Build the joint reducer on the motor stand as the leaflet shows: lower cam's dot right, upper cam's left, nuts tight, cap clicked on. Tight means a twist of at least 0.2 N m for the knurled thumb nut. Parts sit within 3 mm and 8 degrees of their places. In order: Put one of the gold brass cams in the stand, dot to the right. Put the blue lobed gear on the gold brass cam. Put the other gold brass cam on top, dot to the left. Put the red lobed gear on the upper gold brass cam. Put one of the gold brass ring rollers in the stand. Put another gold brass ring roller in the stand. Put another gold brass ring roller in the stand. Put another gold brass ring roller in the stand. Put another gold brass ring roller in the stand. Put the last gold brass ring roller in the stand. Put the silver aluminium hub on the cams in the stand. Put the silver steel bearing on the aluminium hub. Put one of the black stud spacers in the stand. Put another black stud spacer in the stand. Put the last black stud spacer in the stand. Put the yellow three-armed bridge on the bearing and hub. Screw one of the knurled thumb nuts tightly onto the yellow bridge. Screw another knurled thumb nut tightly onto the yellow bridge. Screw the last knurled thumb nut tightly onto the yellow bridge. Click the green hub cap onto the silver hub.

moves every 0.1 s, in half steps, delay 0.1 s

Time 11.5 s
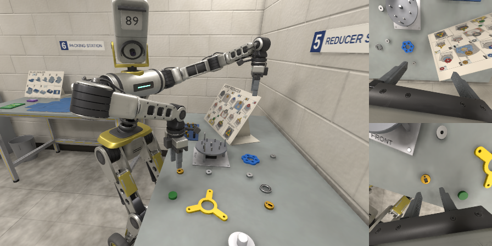C523 R493612405499600500554500416044e450532355 L584550468500600500528500596110e542519522

R508524508
hold
hold
hold
hold
hold
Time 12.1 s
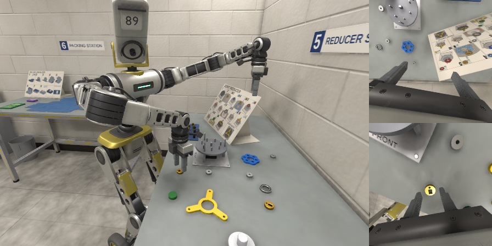C523 R495617406500600500558500419044e451534355 L584550468500600500528500596110e542519522

hold
R500512500
R500522500
R500524502
R502520502
R500512500
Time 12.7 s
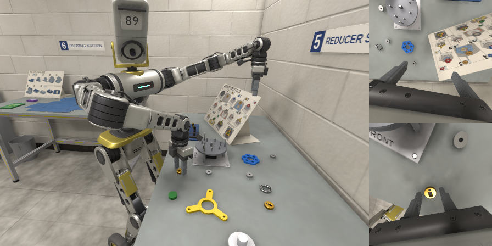C523 R495621406500600500558500419044e452537356 L584550468500600500528500596110e542519522

hold
R500500500498500500500
R500500500498500500475
hold
hold
